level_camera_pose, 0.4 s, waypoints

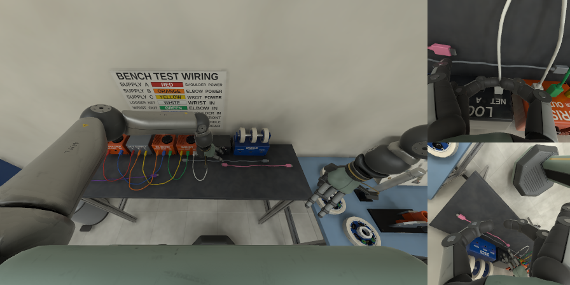R 401 540 208, -17 98 5, -59 -6 -80, 15, tips 0 -17 129, 23 103 129, 0 16 131, -23 101 131. L -39 667 438, 1 97 25, -100 1 3, 0, tips 0 11 129, 23 -85 141, 0 -7 130, -23 -86 141. Base. Head 0 51. Camera 703, 0 78 63, 100 0 0
R600635302483598505441494420015t500500500i500500500m500500500r500500500 L490667360501597525400501503000t500500500i500500500m500500500r500500500 B500500500 E500500

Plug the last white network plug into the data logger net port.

Rt500499500r500503497 L490666361502597523400501505000t500491495i500506503m500514490r500506503 E500499
